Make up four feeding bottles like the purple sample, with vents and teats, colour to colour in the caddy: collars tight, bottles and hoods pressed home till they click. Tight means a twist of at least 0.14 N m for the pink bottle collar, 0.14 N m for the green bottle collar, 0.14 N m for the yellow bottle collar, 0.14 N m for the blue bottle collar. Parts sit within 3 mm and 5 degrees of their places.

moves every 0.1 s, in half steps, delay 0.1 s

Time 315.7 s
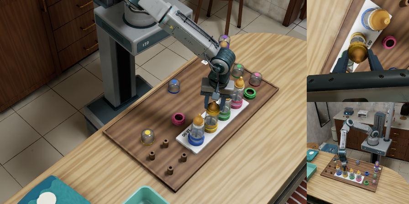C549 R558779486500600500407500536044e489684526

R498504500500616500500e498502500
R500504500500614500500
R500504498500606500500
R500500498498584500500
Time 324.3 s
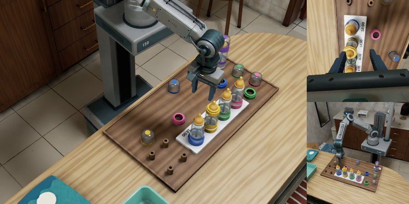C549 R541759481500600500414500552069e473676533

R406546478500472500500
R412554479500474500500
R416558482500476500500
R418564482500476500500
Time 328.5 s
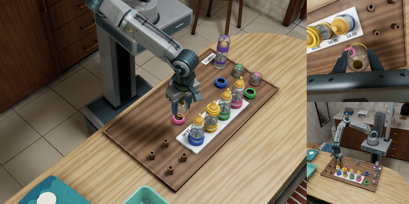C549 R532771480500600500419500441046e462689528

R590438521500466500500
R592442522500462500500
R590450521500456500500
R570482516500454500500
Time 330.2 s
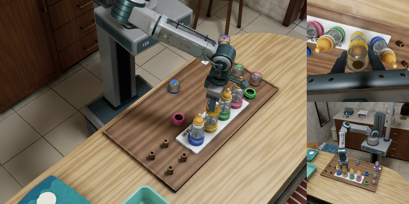C549 R558775486500600500458500409049e480696521

hold
R500506500
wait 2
R498500500
R498496500
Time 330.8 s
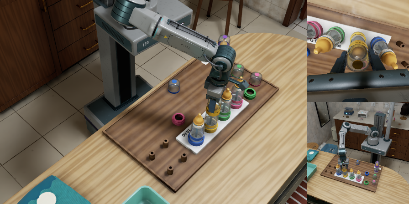C549 R558776486500600500458500409050e480697521

R500494500
hold
R500504500
R500510500
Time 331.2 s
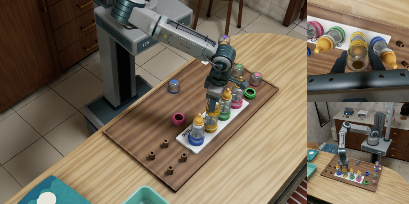C549 R558776486500600500458500409050e480697521

R500508500
hold
hold
R500506500
R500512500
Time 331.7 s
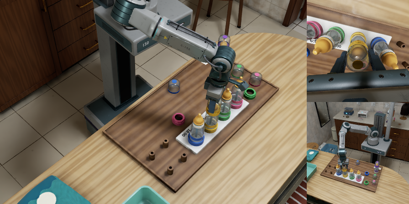C549 R558777486500600500458500409050e480697521

R500514500
R500520500
R500522500
R500524500
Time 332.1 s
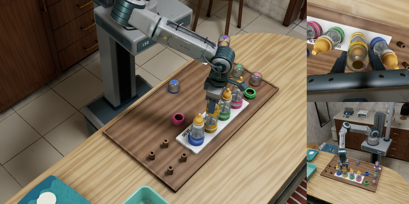C549 R558778486500600499458499409050e480698521

hold
hold
R500512500
R500502502500498500511
hold
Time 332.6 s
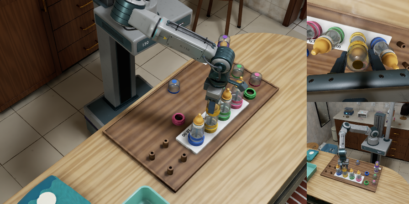C549 R558778486500600500458500409050e480697521

R500506500500500500500
R502518500
R502532500
R500540500
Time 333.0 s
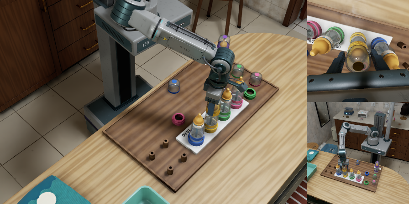C549 R559781486500600500458500409061e480699520

R498538500
R500528500
R502516500
hold
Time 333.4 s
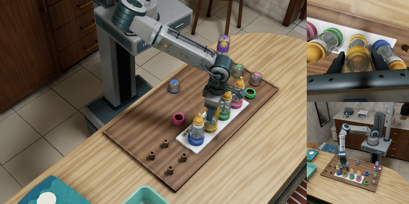C549 R558788486500600500458500409061e481702519

hold
R500500500500500500479
hold
hold
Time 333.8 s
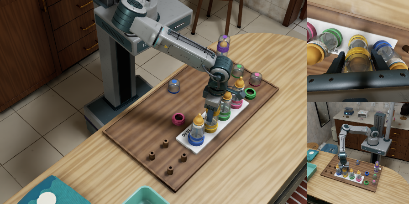C549 R559788486500600500458500409051e481703519

hold
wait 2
R500496500
R500494500
hold
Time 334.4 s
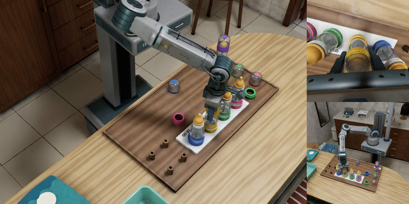C549 R558787486500600500458500409051e481702519

hold
R500504500
R500510500e496512497
R500514500
R500518500
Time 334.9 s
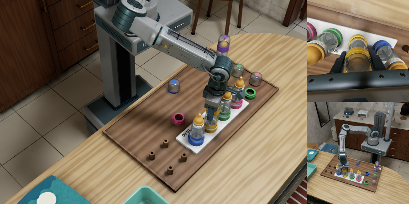C549 R558788486500600500458500409051e481703519

R500522500
R500524500
hold
hold
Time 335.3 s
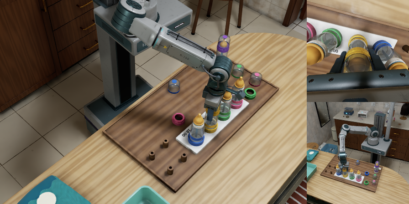C549 R558788486500600499458500409051e481704519

R500512500
R500502500502500500513
R500496500
R500494500
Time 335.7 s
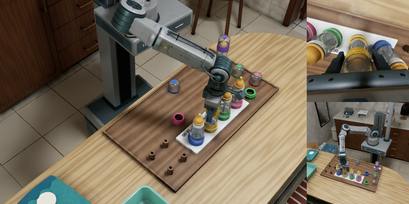C549 R558788486500600500458500409064e480704519

hold
hold
hold
R500474500
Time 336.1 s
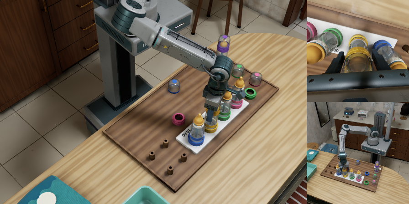C549 R558787486500600500458500409064e480703519

R500444500
R500420500
R500406500500496500500
R496404501500480500500
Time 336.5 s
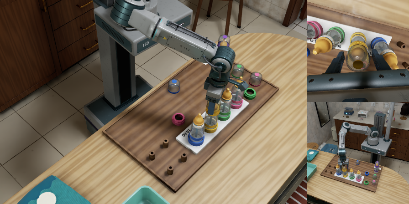C549 R558772486500600500459500409064e479695522

R491414505500464500500
R478444508500448500500
R466478510500438500500
R455516517500434500500
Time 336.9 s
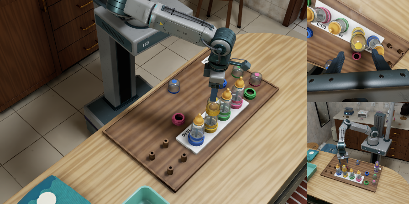C549 R554759487500600500495500400064e474691525

R448544520500434500500
R444566521500436500500e440540496
R444578521500440500500e441544498
R446586517500444500500e457524505
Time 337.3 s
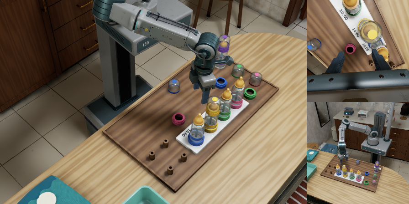C549 R542772491501600500541499409064e461698524

R450588518500446502500e466516506
R455588517500446502500e477510504
R459590515500444500500e485504504
R468582511500446500500e494508499
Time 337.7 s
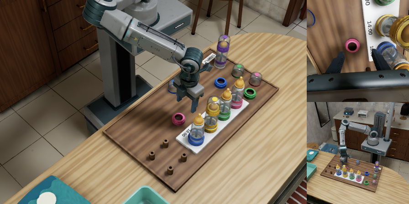C549 R532791495500600500575500434064e456700525

R476572508500450500500e493522495
R485552504500460500500e503512494
R494530501500472500500e511494498
R500512502500486500500e510490500
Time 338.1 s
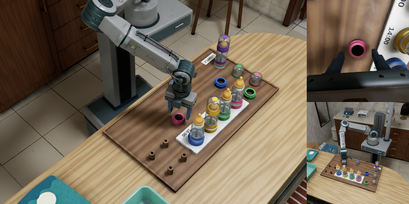C549 R529803496500600500591500459064e456702525

hold
hold
hold
R500510498
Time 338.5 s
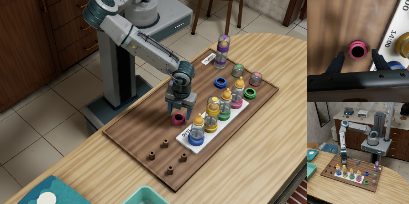C549 R529803496500600500592500461064e457702525

R500520498500500500486
R500520500
R500512502
R500506500
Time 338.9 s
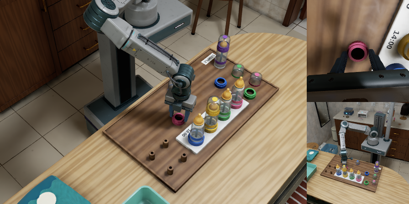C549 R529807496500600500592500461050e457704524

R500502500
hold
R500500500500500500483
R500500500
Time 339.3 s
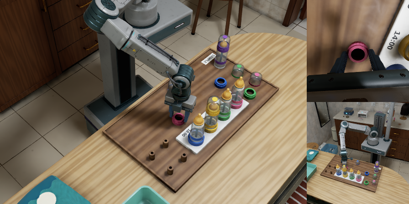C549 R529807496500600500592500461043e457704524

hold
hold
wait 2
R500470500
R502440500500496500500
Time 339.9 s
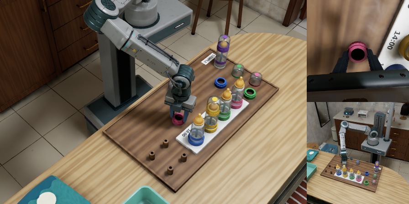C549 R529807496500600500592500461043e457703524

R511422504500480500500
R527416509500462500500
R548414516500454500500
R565416523500452500500
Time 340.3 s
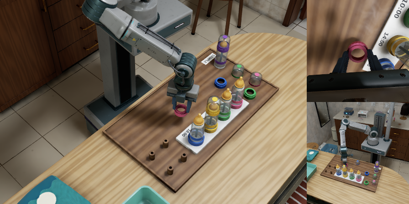C549 R532790497500600500598500479043e458694527

R575420527500456500500
R578422528500460500500
R580426528500462500500
R584430529500462500500
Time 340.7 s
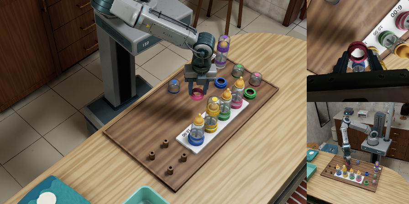C549 R549772503500600499599500512043e468689527

R586434529500462500500
R590438532502460500500
R594448532500456500500
R596464535500452500500
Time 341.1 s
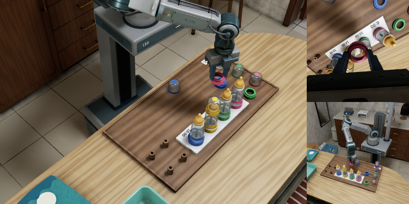C549 R568758510500600500591500541043e484687525

R590500532500444500500
R578538528500438500500
R548568516500452500500
R517580507500474498500
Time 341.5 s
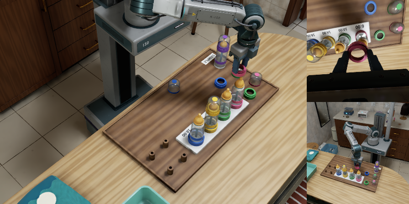C549 R586761516499600500567501575043e499694522

R502568502500490498500
R498548500
R500524500
R500508500498500500500
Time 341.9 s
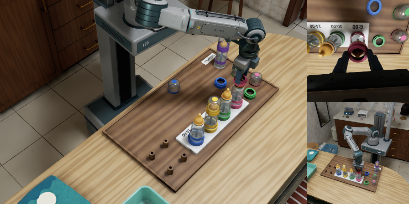C549 R587774517500600500561500579043e500700520

hold
hold
R500500498
R498502498
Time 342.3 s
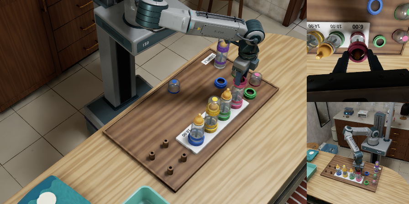C549 R587774517500600499561501579043e500700520

R500508500
R500514500
R500514500
R500510500
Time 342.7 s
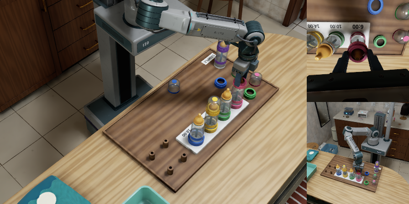C549 R587776517500600499561501579043e500701520

hold
hold
hold
R500506500500538500500
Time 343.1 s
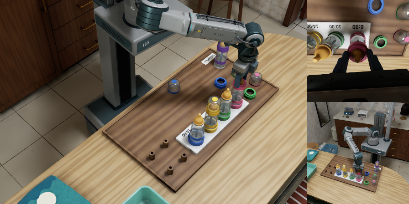C549 R587777517500600499561501579043e500701520

R500514500500578500500
R500514500500600500500
R498518500500610500500
R498522500500616500500
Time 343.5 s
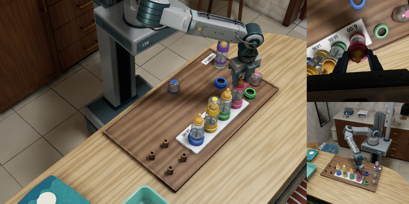C549 R587778517500600499597500523043e501697521

R500524500502616500500
R500524500502616500500
R500524500500616500500
R500524498500616500500
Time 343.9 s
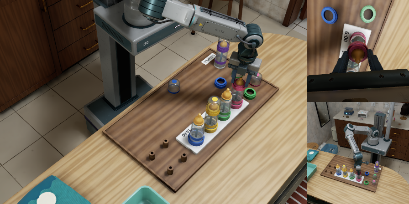C549 R586778517500600500580500440043e504691524

R500524498500616500500
R500520498500616500500
R500518498500616500500
R500514498500616500500
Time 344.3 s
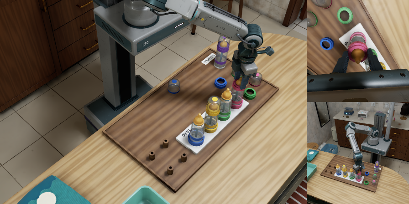C549 R586779517500600500507500400043e507685528

R500512498498618500500e509486510
R500508498498618500500e504496503
R501506496500616498500e502498502
R500506498500616500500e500502498
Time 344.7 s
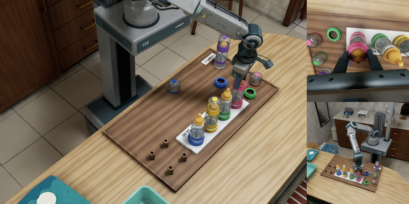C549 R587779517500600500428500431043e507683530

R500504498500616500500e502500498
R500504498500616500500e502498500
R500504500500616500500e500502500
R500504500500616500500e500500500
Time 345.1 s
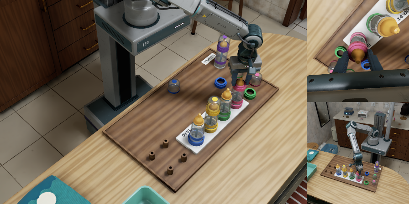C549 R587779517500600500401500510043e508683530

R498504500500614500500e498502498
R498504498500612500500
R498502498500604500500
R500500500500584500500
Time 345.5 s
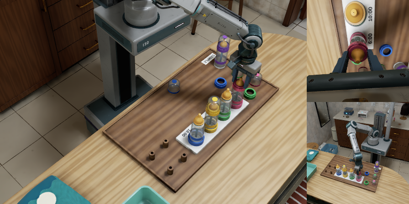C549 R587779517500600500440500580043e509681531

R500498500498560500512
R500498500498532500500
hold
hold
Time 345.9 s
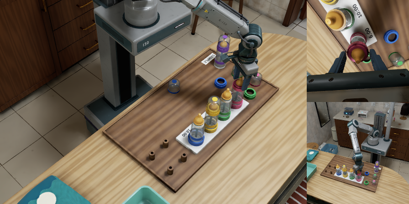C549 R587779517500600499465501594055e511678533

R498498498500494500500
R500498500500462500500
R500498500500426500500
R500500500500402502500
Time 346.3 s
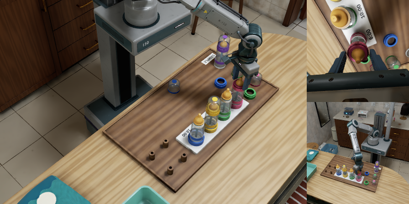C549 R587778516500600499440501580055e509680532

R500500500500392502500
R500500502500388500500
R500500502502386500500
R500502500502386502500
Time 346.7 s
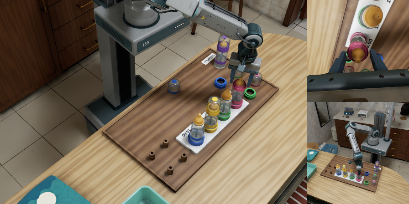C549 R586778517500600500400500510055e505687527

R500502500500388500500
R500500500500388500500
R500500502500386500500
R500502500500386500500
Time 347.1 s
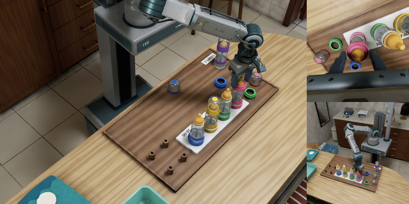C549 R587778517500600500427500432055e502694523

R500502500500386500500
R500500500500386500500
R500500502500388500500
R500500502500388500500e494530489
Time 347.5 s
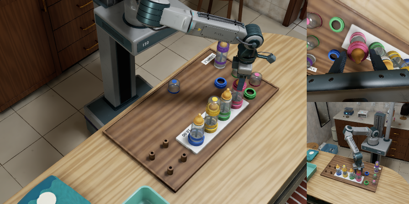C549 R587778517500600500503500400055e500699520

R500500500498386500500e496508497
R500500498498386500500
R500500500500386500500
R500502500500388500500e502494502
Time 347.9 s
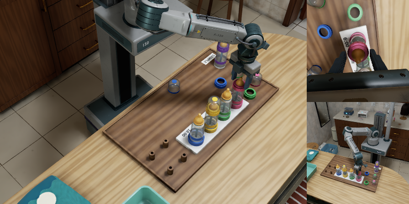C549 R587778517500600500578500437055e500703519

R500500500500388500500
R500498502500386500500e504498501
R498500500500388500500e500494502
R500500498500400500500
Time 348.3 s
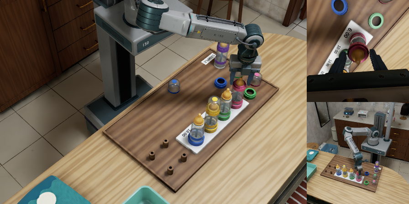C549 R586778516500600500599500516055e500701520

R500500502500414500500
R500500500500438500500
R500500500500462500478e500494502
R500500500500482500500
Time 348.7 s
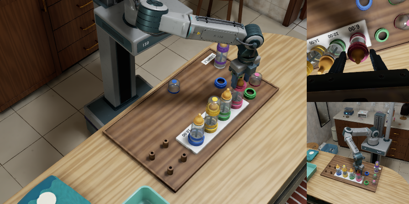C549 R586778516500600500580500560044e500702519

hold
hold
hold
hold
R500504500500536500500
